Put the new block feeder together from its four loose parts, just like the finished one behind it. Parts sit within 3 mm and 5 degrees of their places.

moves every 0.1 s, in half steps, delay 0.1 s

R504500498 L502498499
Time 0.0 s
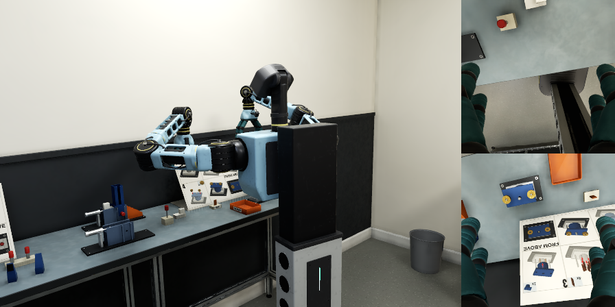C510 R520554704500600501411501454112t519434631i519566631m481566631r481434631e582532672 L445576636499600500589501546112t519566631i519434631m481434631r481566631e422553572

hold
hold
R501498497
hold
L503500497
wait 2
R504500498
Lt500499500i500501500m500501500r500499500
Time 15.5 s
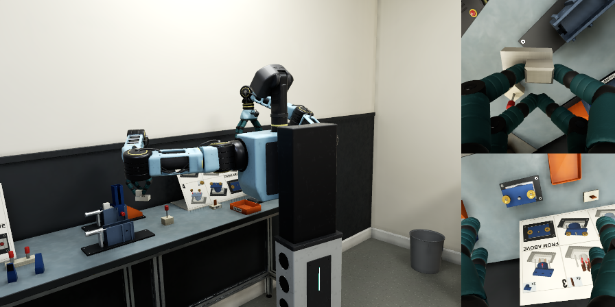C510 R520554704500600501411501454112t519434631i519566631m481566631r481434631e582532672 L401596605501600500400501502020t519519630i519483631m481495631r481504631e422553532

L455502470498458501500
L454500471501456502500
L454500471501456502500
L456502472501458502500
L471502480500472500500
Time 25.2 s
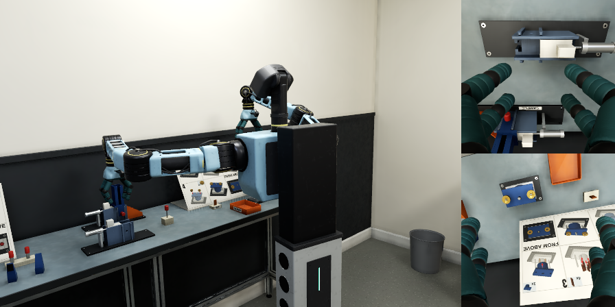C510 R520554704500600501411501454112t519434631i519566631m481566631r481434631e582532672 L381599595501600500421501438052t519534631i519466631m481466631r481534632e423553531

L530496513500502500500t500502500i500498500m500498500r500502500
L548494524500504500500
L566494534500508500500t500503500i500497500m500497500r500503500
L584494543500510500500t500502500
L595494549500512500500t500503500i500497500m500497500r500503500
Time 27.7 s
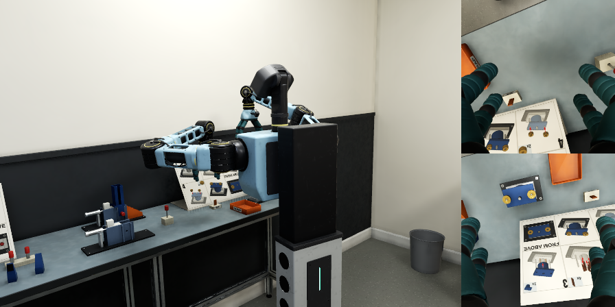C510 R520554704500600501411501454112t519434631i519566631m481566631r481434631e582532672 L470592642501600499405500470080t519548631i519452631m481452631r481548632e426553582

hold
hold
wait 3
L499500498
L498500496
hold
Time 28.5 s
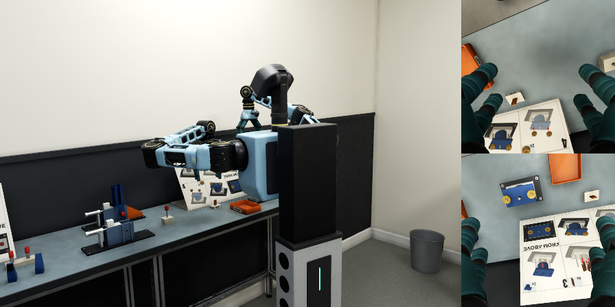C510 R520554704500600501411501454112t519434631i519566631m481566631r481434631e582532672 L470592642501600500405501470080t519548631i519452631m481452631r481549632e426553582

hold
hold
hold
B501497501
B502491502
B503483503
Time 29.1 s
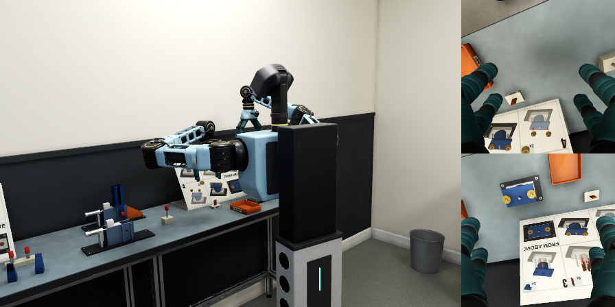C510 R520554704501600501411501454112t519434631i519566631m481566631r481434631e583532673 L470592643502600500405501469080t519548631i519452631m481452631r481549632e427553582

B504476504
B506470505
B507464506
B508457508
B509452509
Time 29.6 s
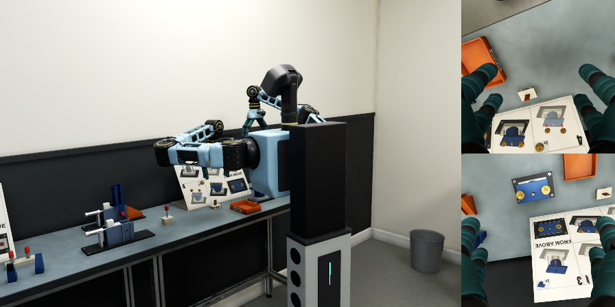C510 R531554714500600501412501452112t519434631i519566631m481566631r481434631e594532684 L482592652501600500405501468080t519548631i519452631m481452631r481549632e440553590

B511447510
B512442510
B512438511
B513434512
B514431513
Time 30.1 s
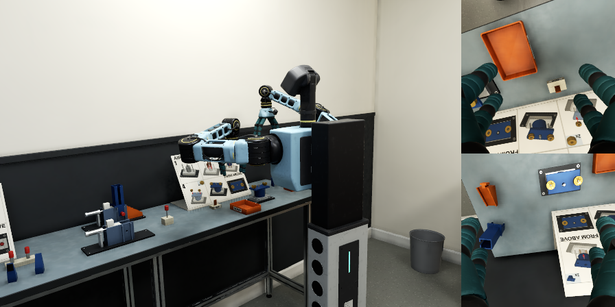C510 R550554734500600501414501449112t519434631i519566631m481566631r481434631e613532705 L503592669501600500407501464080t519548631i519452631m481452631r481549632e463553606

B514429513
B514428513
B515427513
B515427514
B514427514
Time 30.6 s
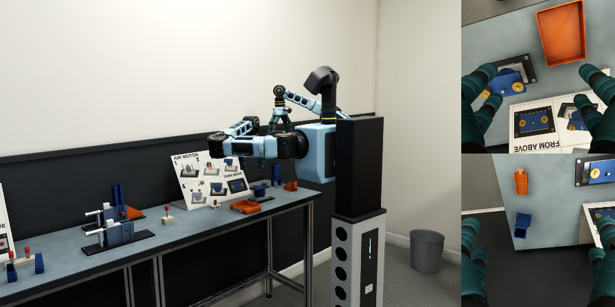C510 R571554758500600501417501445112t519434631i519566631m481566631r481434631e636532733 L527592691501600500409501459080t519548631i519452631m481452631r481549632e490553626

B514428513
B514430513
B514432512
B513435512
B512439511
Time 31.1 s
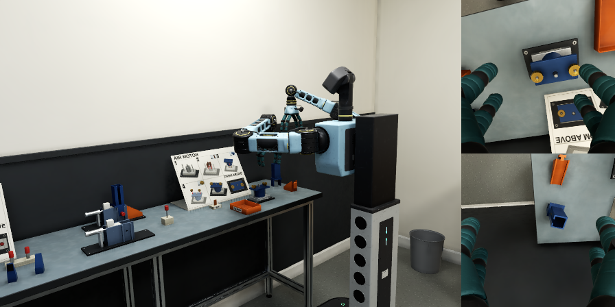C510 R591554782500600501419500441112t519434631i519566631m481566631r481434631e656532760 L550592713501600500411501455080t519548631i519452631m481452631r481549632e516553646

B511444510
B510448509
B509453509
B508459508
B507466506
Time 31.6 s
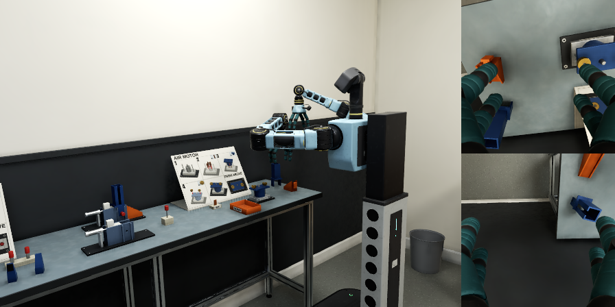C510 R604554800500600501421500438112t519434631i519566631m481566631r481434631e670532780 L566592730501600500412501452080t519548631i519452631m481452631r481549632e534553662

B505472505
B504478504
B503485503
B502493501
hold
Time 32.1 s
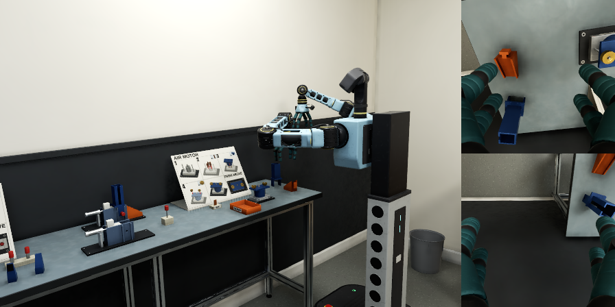C510 R609554808500600500422500438112t519434631i519566631m481566631r481434631e676532788 L572592737501600500413501451080t519548631i519452631m481452631r481549632e541553668

hold
hold
hold
hold
R504502500500494500500 L503502503
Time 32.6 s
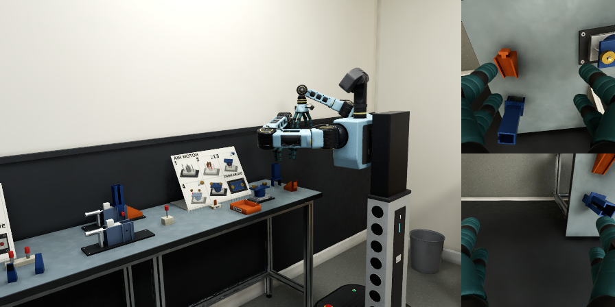C510 R609554807500600501422501438112t519434631i519566631m481566631r481434631e676532788 L571592737501600500413501451080t519548631i519452631m481452631r481549632e540553668

R501506497500486500500e502496499 L505508506t500499500m500501500
R501510497500478500500 L507516510m500500499r500499500
R501514497501470502500e509492500 L510522513m500500499r500501500
R503518497499462503500e512492501 L512526517t500495500i500507500m500507500r500494500
R503522497499458503500t500501500i500499500m500499500r500501500e516492501 L513530518t500499500i500502499m500501500r500498499
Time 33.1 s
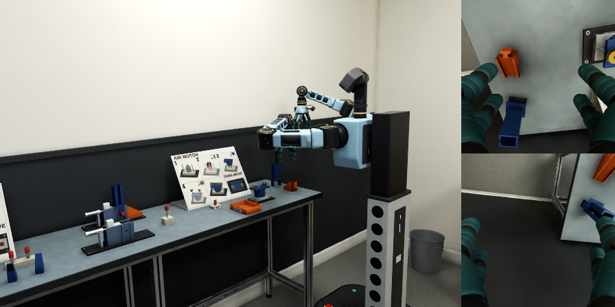C510 R609557807500600501434500425112t519434631i519566631m481566631r481434631e678531789 L573595739501600500413501451078t519547631i519453631m481453631r481548632e541555671

R500524496499456503500e512492501 L514530520t500494500i500508500m500509501r500493500
R497524495500454504500e510494502 L516532521t500501500i500499500m500499500r500500499
R496522495500454504500e508500503 L514530522r500501500
R497522495498454505500t500501500i500499500m500499500r500501500 L514530522t500502500i500498500m500497500r500501500
R497524493498454505500 L513530523
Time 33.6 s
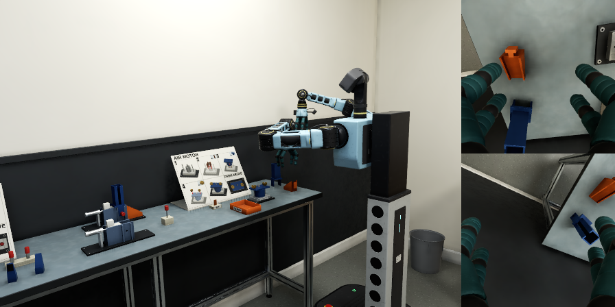C510 R608562807497600500462498407112t519435631i519564631m481564631r481436631e680530789 L575602744501600500413501451074t519545631i519455631m481455631r481545631e543557675

R494524492499454507500 L514532522t500499500i500501500m500502500r500498500
R494522492500456509500 L514532522m500501500r500499500
R493522490500456509500 L514532522
R491520491500456509500t500505501i500493502m500493502r500507502 L514532520t500499500
R489520490500454509500t500501500i500499500m500499500r500501500 L514532520m500501500r500499500
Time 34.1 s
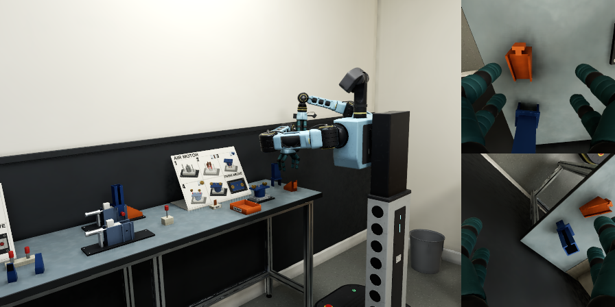C510 R607567805492600497495497400109t519437631i519563632m481563632r481437632e682533791 L578609749501600500413501451073t519545631i519456631m481456631r481544631e545560680

R489522490501454511500t500508502i500488503m500488503r500512503 L512532521t500495500i500507500m500508500r500492500
R489522490502454510500t500499499i500502499m500502499r500498499 L513532523t500499500i500501500m500501500r500499500
R489522490502456510500t500506501i500491502m500491502r500509502 L513532523t500493500i500510500m500510500r500490500
R487520491503456512500t500497499i500505498m500505498r500495498 L514532520t500501500i500499500m500498500r500502500
R487518491501456513500t500506501i500491501m500491501r500509501 L513530518t500501500r500502500
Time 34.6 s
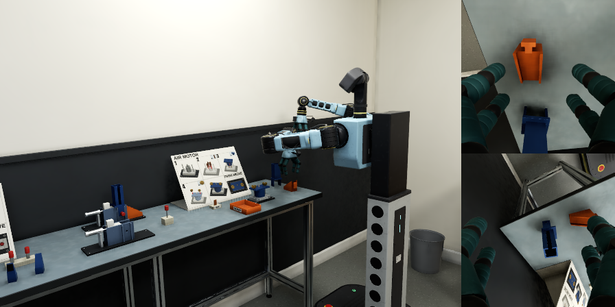C510 R604572804486599495529499404097t519442632i519556633m481556633r481444633e683537792 L581616754501600499413501451061t519539631i519462631m481462631r481538631e547563685

R487518491502454514500t500498499i500503498m500503498r500497498 L512526517
R487518491502454514500t500507501i500491502m500491502r500509502 L508520514
R486520489505456515500t500497499i500505498m500505498r500495498 L506514508
R484520490505456515500t500505501i500493501m500493501r500507501 L503508503501500502500
R484520490505456515500t500498499i500504498m500504498r500496498
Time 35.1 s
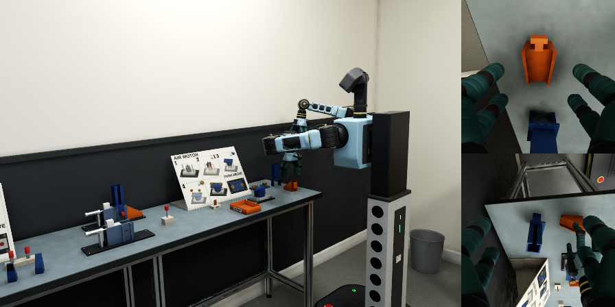C510 R600576802478597491559506419094t519444632i519554633m481554633r481446633e684541794 L582621757501600500413501451067t519542631i519458631m481458631r481542631e549565688

R484520490505456515500t500506501i500492501m500492501r500508501
R483518488508456516500t500498498i500504498m500504498r500496498
R483516488508458518500t500505501i500491501m500491501r500509501
R483514488508458518500t500497499i500505499m500504499r500496499
R484516490508458518500t500505500i500492500m500492500r500508500
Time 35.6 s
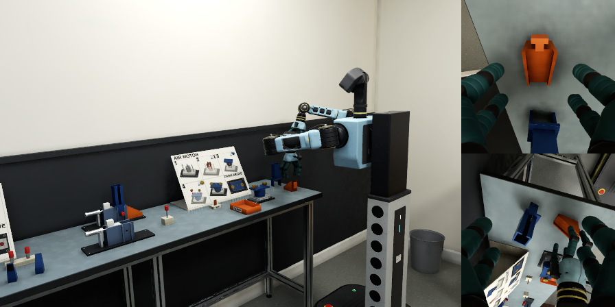C510 R596580800470595488580518443086t519447632i519550633m481550633r481450633e685545794 L582621757501600500413501451067t519542631i519458631m481458631r481542631e549565688

R483516488508456518500t500497499i500504499m500504499r500496499
R483514488509458520500t500504500i500493500m500493500r500507500
R483514488511458519500t500499500i500504499m500504499r500496499
R484514490511458519500
R483514488513458518500i500503499m500503499r500497499
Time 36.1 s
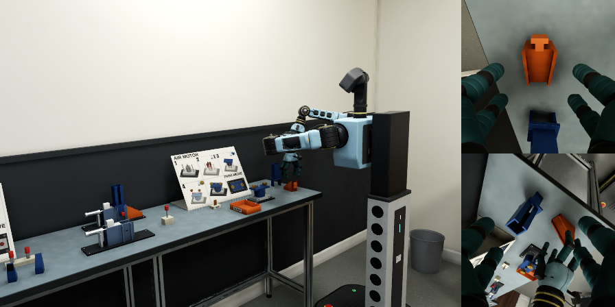C510 R592584799463591484591532473086t519448632i519550632m481550632r481450632e686549795 L583621757501600500413501451067t519542631i519458631m481458631r481542631e549565688

R483512488514460520500t500504500i500494500m500494500r500506500
R485512487514460520500t500502499i500499499m500499499r500501499
R486510489514460522500t500509500i500485500m500485500r500515500
R486510489514460522500t500500499i500501499m500502499r500498499
R486512489516460521500t500499500m500503500r500497500
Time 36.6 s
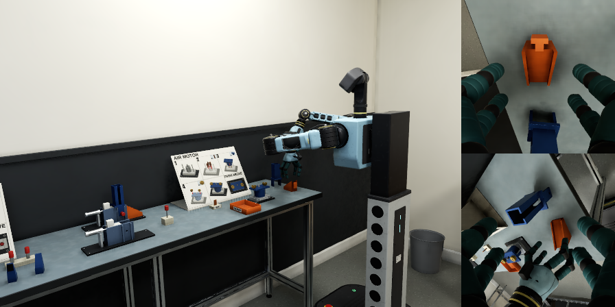C510 R588586797455587480588547505073t519454631i519543632m481543631r481457631e687553795 L582621757501600500413501451067t519542631i519458631m481458631r481542631e549565688

R486512489516462521500t500498500i500506500m500506500r500494500
R487512491516462521500i500503500
R488510492516464521500
R490506493511474515500
R496502495
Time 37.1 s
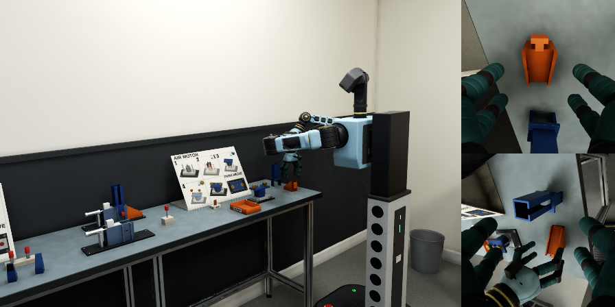C510 R585589795448582477575557533081t519452631i519549631m481549631r481451631e688557795 L582621757501600500413501451067t519542631i519458631m481458631r481542631e549565688

hold
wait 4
R503498497
hold
hold
hold
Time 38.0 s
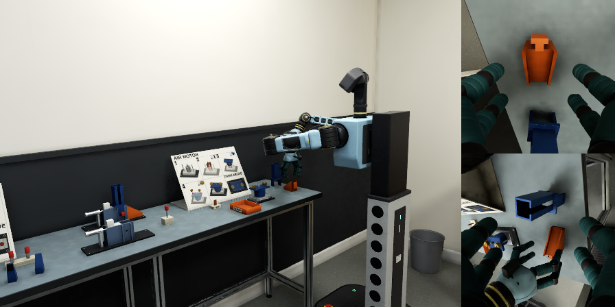C510 R585589795448582477574557535081t519452631i519549631m481549631r481451631e688557795 L583621757501600500413501451067t519542631i519458631m481458631r481542631e549565688

R497502495508488507500i500499500 L501506497t500499500i500501500m500501500r500499500
R492508493516476515500t500506500i500490500m500490500r500510500 L501512497
R490510492520466519500t500502500i500498500m500498500r500502500 L501522497t500494500i500508500m500508500r500492500
R490510492521464521500t500510500i500484500m500484500r500516500 L502526499t500499500i500501500m500501500r500499500
R490510492521464521500t500499500i500502500m500502500r500498500 L501534497t500492499i500511499m500511499r500489499
R490510492521464521500t500500499i500501500m500500499r500500499 L501540497t500499500i500499500m500499500r500501500
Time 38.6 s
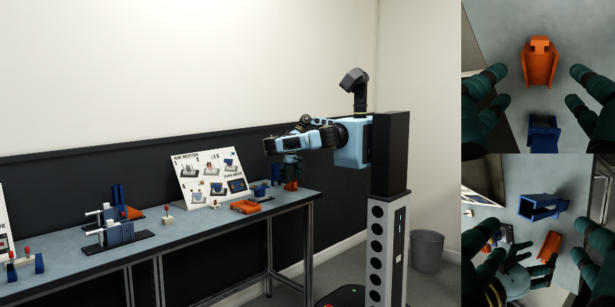C510 R583591794444579475559559554065t519458632i519540632m481540632r481460632e688560795 L583625757501600500413501451060t519539631i519462631m481462631r481538631e550567688

R491512491523464520500t500497499i500506499m500506499r500494499 L500544496t500501500m500499500r500501500
R491512491523466522500m500502500r500498500e502514499 L502546495t500502500i500497500m500497500r500503500
R491514491525466521500i500501500m500501500r500499500e502512499 L500542496
R492514493525466521500t500501500 L501536497t500499500
R492514493524466520500 L501526497
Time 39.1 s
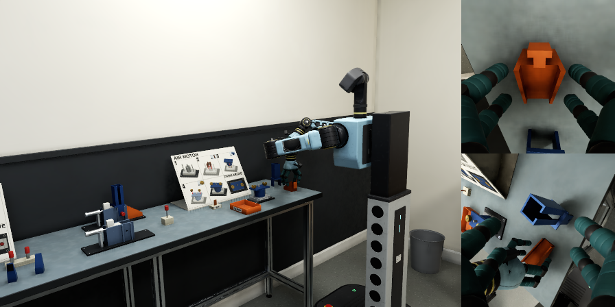C510 R580593793439574473533555577072t519456631i519544631m481544631r481456631e689563795 L582634757501600500413500451059t519538631i519463631m481463631r481537631e551571687

R495512494524468520500t500502501i500499500m500499500r500501500 L501518497
R495514494526468519500 L501510497
R496514495527468521500
R496516495529468520500t500505500i500493500m500493500r500507500
R497516495528468518500t500499500i500499500m500499500r500501500
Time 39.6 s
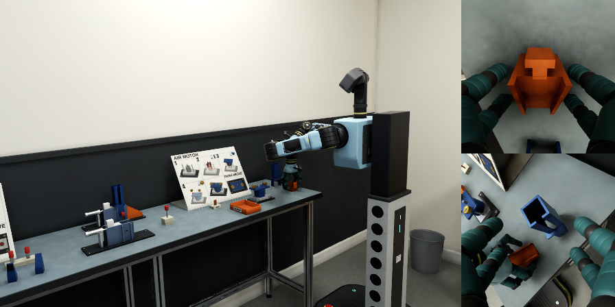C510 R578596792435571472505541591069t519458631i519543631m481543631r481457631e690567794 L583638757501600500413501451058t519537631i519463631m481463631r481537631e551572687

R497516495528470518500t500505500i500491500m500492500r500508500
R497516495528470518500t500498500i500502500m500502500r500498500
R497518495530470517500
R498518496529470515500i500504500m500503500r500497500
R500520496528470513500
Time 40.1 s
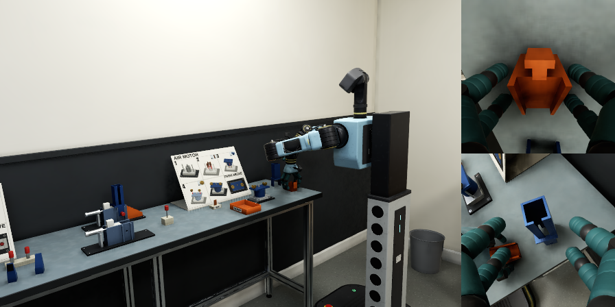C510 R577600791433568471479520596066t519459631i519541631m481541631r481459631e690570794 L583638757501600500413501451058t519537631i519463631m481462631r481537631e551572687

R500518496526474512500
R500516496522478510500
R502512495517484508500
hold
hold
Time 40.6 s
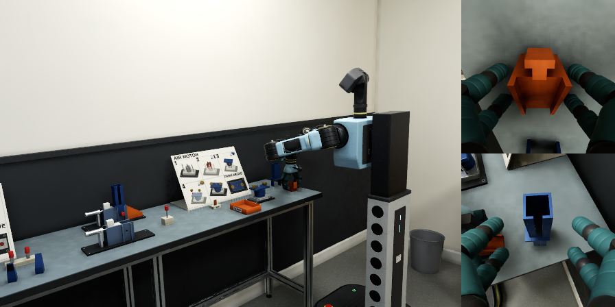C510 R577603790432568471462502593067t519458631i519542631m481541631r481459631e691572793 L583638757501600500413501451058t519537631i519463631m481462631r481537631e551572687

hold
hold
Lt500495500i500505500m500505500r500495500
hold
Lt500495500i500505500m500505500r500495500
Lt500495500i500505500m500505500r500495500
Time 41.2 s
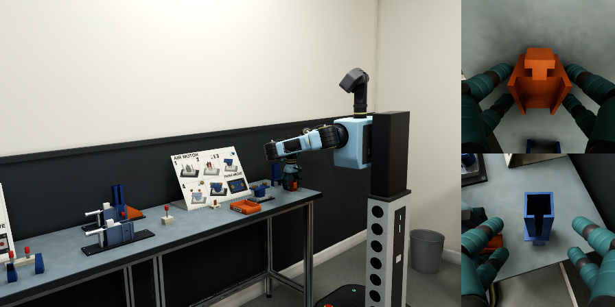C510 R577603790432568471462501592067t519458631i519542631m481541631r481459631e691572793 L583638757501600500413501451050t519532631i519467631m481467631r481533631e551572687

Lt500495500i500505500m500505500r500495500
Lt500495500i500505500m500505500r500495500
Lt500495500i500505500m500505500r500495500
Lt500495500i500505500m500505500r500495500
Lt500498500i500505500m500505500r500495500
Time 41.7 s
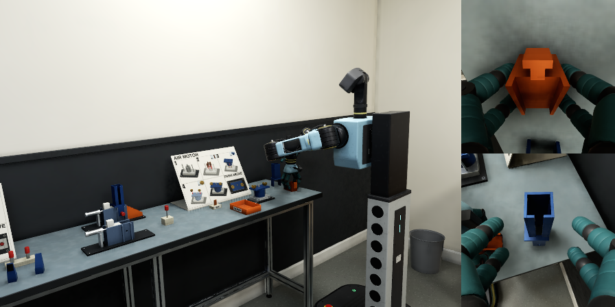C510 R577603790432568471462501592067t519458631i519542631m481541631r481459631e691572793 L583638757501600500413501451037t519526631i519472631m481473631r481527631e551572687

Li500501500m500501500r500499500
Lt500490497i500516495m500516495r500485495
Lt500480493i500531488m500530488r500470488
Lt500473488i500540479m500540480r500461480
Lt500474489i500539480r500462481
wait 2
L499486498
L499472498
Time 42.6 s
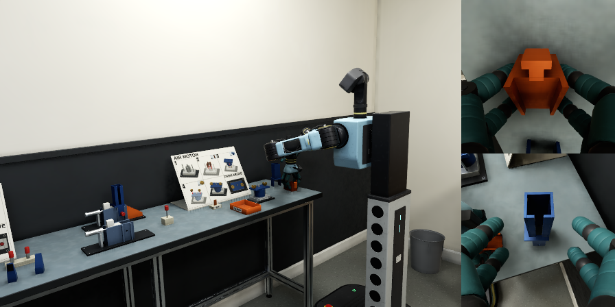C510 R577603790432568471462501592067t519458631i519542631m481541631r481459631e691572793 L583638757501600500413501451033t519524630i519474631m481475631r481524630e551572687

L499456494500502500500
L498450490500506500500
L496450486500518500500
L495452485500528500500
L493454485500534500500
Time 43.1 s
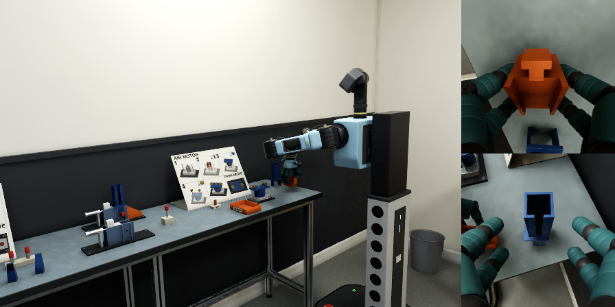C510 R577603790432568471462501592067t519458631i519542631m481541631r481459631e691572793 L582629755501600500410501456033t519524630i519474631m481475631r481524630e549568685

L495458485500538500500
L493460485500538500500
L492462484500538500500
R499500498 L491462484498538501500
R497504497i500499500m500499500r500501500 L490464483498538501500
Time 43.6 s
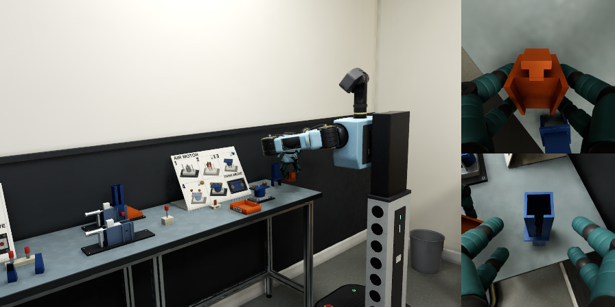C510 R577603790432568471462501592067t519458631i519542631m481541631r481459631e691572793 L580620752501600500402501483033t519524630i519474631m481475631r481524630e546564682

R493508494t500501500i500499500m500500499r500500499 L491466484497538499500
R490512493t500500499m500499500r500501500 L490468483500538500500
R488514492t500501500m500501500r500499500 L491470484500538500500
R486516493i500499500m500499500r500501500 L492472484500538500500
R483516492m500501500r500499500 L491474484500538500500
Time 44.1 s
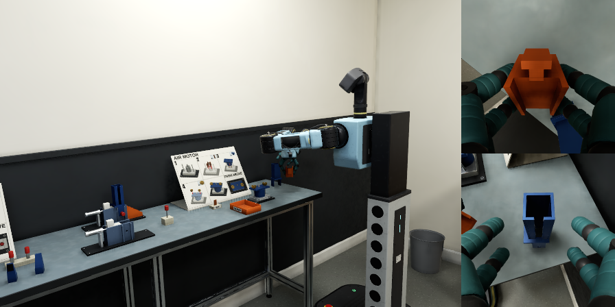C510 R575606790432568471462501592066t519459631i519541631m481541631r481459631e688573793 L578613749501600500401501511033t519524630i519474631m481475631r481524630e544561680

R482516490501498502500t500501500i500499500m500498500r500502500 L490476483500538500500
R482516490m500499500r500501500 L488478483500538500500
R484516490 L487480482498538501500
R484516490 L487482482498538501500
R485516491i500499500m500499500r500501500 L487484482500538500500
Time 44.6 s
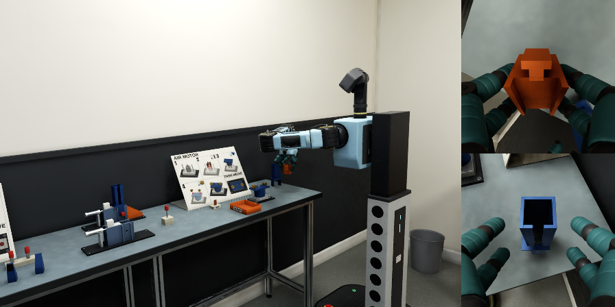C510 R571610788432567471461501592065t519460631i519540631m481540631r481460631e685575791 L575608746500600500408501539033t519524630i519474631m481475631r481524630e543559676

R485516491t500504500i500493500m500493500r500507500 L485486483500538500500
R483516492t500501500i500499500m500499500r500501500 L484488483500538500500
R482516490t500506499i500491499m500491499r500509499 L483490482500538500500
R483516488t500500499i500501500m500502500r500498500 L483492482500536500500
R486514489t500499500i500502500m500502500r500498500 L483494482500534500500
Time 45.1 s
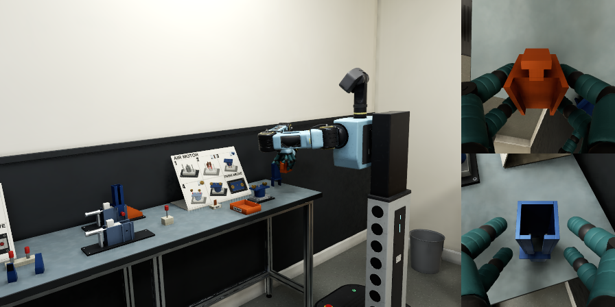C510 R567613787432567471461501592055t519463631i519535631m481535631r481465631e681576790 L572606742501600499423501563033t519524630i519474631m481475631r481524630e541558671

R487512491 L485494483498530501500
R490510493 L490496487498524501500
R494508496 L493498490500518500500
hold
hold
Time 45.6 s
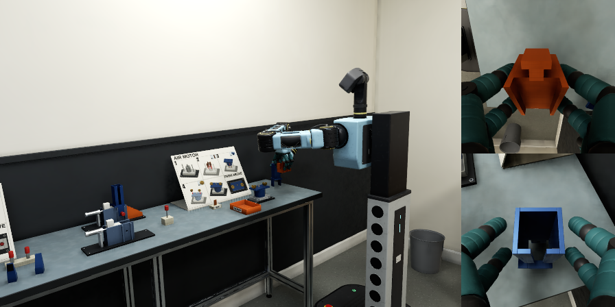C510 R564616785432567471461501592061t519461631i519538631m481538631r481462631e678577789 L569605739500600499436501577033t519524630i519474631m481475631r481524630e541558668

L501498497
Le500494500
hold
hold
Rt500505500i500495500m500495500r500505500
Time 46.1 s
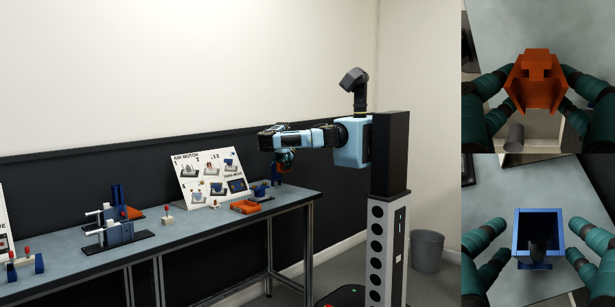C510 R564616785432567471461501592061t519461631i519538631m481538631r481462631e678577788 L568605739501600499437501578033t519524630i519474631m481475631r481524630e540557668

hold
Rt500505500i500495500m500495500r500505500
Rt500505500i500495500m500495500r500505500
Rt500505500i500495500m500495500r500505500
Rt500505500i500495500m500495500r500505500
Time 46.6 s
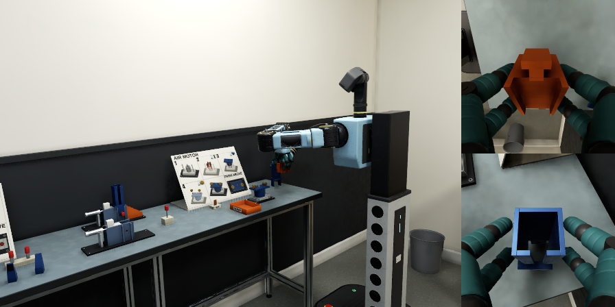C510 R564616785432567471461501592047t519469631i519532631m481531631r481469631e678577788 L568605739501600499437501578033t519524630i519474631m481475631r481524630e541557668

Rt500505500i500495500m500495500r500505500 Lt500476491i500539480
Rt500505500i500495500m500495500r500505500
Rt500505500i500495500m500495500r500505500
Rt500502500i500498500m500498500r500505500
Rt500505499i500491498m500491498r500509498
Rt500515495i500475492m500476492r500523492
Rt500525490i500462483m500463483r500536483
Rt500526489i500461480m500461480r500538480
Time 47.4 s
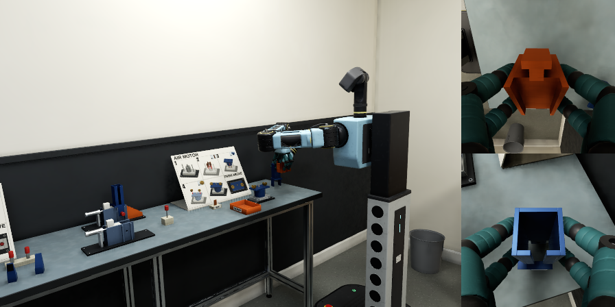C510 R564616785432567471461501592034t519475631i519526631m481526631r481475631e678577788 L568605739501600499437501578033t519524630i519474631m481475631r481524630e541557668

hold
Ri500461480r500537481
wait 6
R504484498
R504470500
R507450501
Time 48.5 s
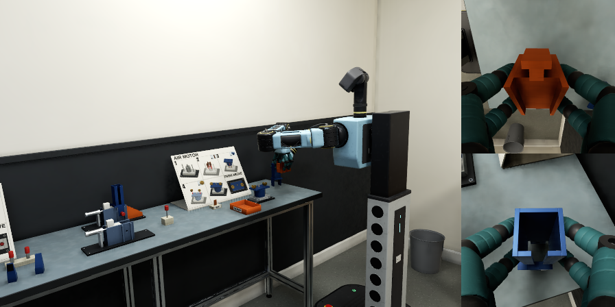C510 R564614785432567471461500592033t519476630i519525631m481525631r481476631e679576789 L568605739501600499437501578033t519524630i519474631m481475631r481524630e540557668

R509442500498502501500 L502498499501502502500
R514440502500514500500
R518448505500526500500
R523454507500534500500 L504498498500500500500
R527460510498538501500
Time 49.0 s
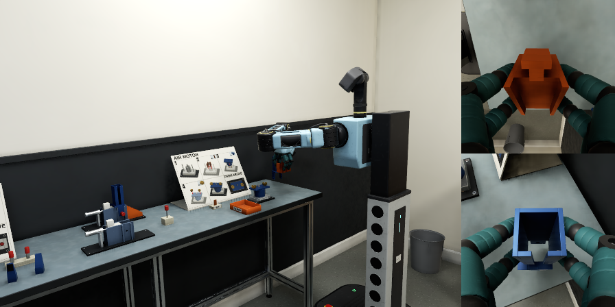C510 R567603787429567479472500596033t519476630i519525631m481525631r481476631e683571792 L568605739500600499438500578033t519524630i519474631m481475631r481524630e541557668

R532462512498538501500
R538466516498538501500
R542466520500538500500
R548468522500540500500
R553470524500540500500
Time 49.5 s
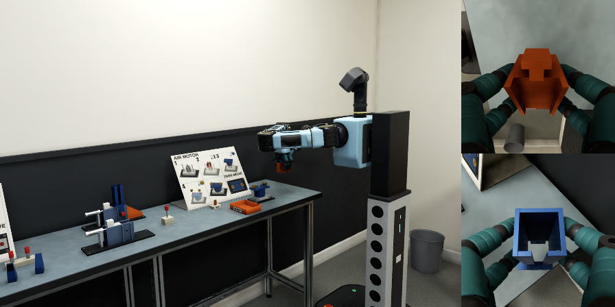C510 R575596791426567500501501600033t519476630i519525631m481525631r481476631e692566795 L568605739500600499437501578033t519524630i519474631m481475631r481524630e541557668

R557472524500538500500
R563476528499538498500
R567478531499538498500
R571480536500538500500
R577480539500540500500
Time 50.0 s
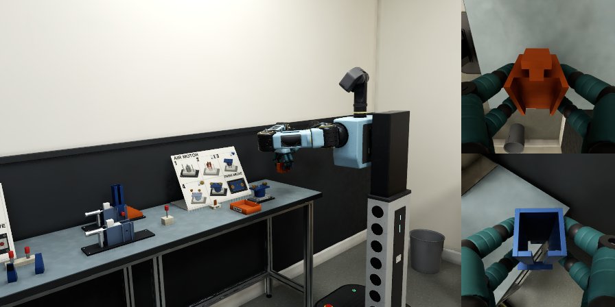C510 R588591798429567521529501596033t519476630i519525631m481525631r481476631e703564795 L569605739500600499437501578033t519524630i519474631m481475631r481524630e541557668

R584482543500540500500
R589484545499540498500
R594486547499538498500e564482491
R599488549501538497500e567480487
R606490553501538497500e573478482
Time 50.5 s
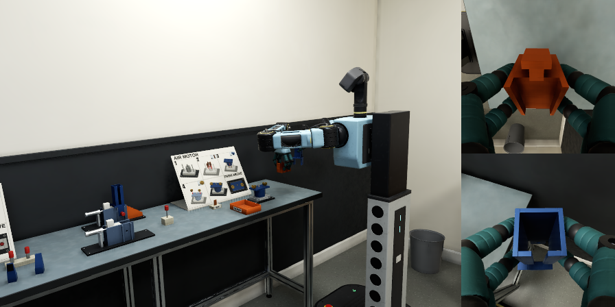C510 R607588808438567540555501583033t519476630i519525631m481525631r481476631e717561793 L569605739500600499437501578033t519524630i519474631m481475631r481524630e541557668

R610490553499540498500
R608494554499536498500
R599496549499532498500
R581498542499526498500
R560498530499520498500
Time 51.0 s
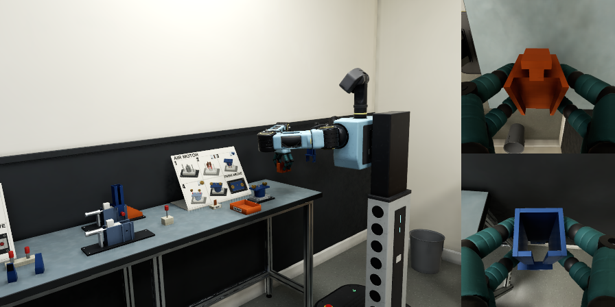C510 R630587819450567554574501567033t519476630i519525631m481525631r481476631e733558787 L569605739500600499437501578033t519524630i519474631m481475631r481524630e541558668

R536498516 L499500498
hold
R506498499502502499500
hold
hold
